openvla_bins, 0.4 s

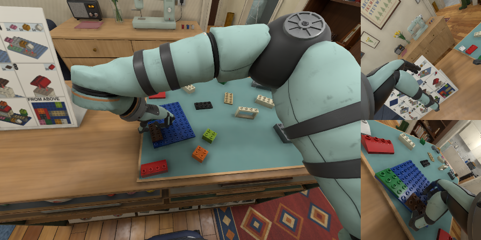R -70 27 396, -9 65 75, 93 -22 30, 31, tips 13 9 91, 13 69 91, 5 37 62. L -323 -162 134, -5 64 77, 14 76 -63, 81, tips 13 10 103, 18 -89 104, 3 -90 105. Base. Head -9 32. Camera 348, 5 -64 -77

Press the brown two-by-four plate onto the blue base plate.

129 121 114 132 114 104 97 128 128 128 128 128 128 128 128 128 128 128 128 128 128 128 255 128 128 128 128 128 128 128 128 128 128 128 128 128 128
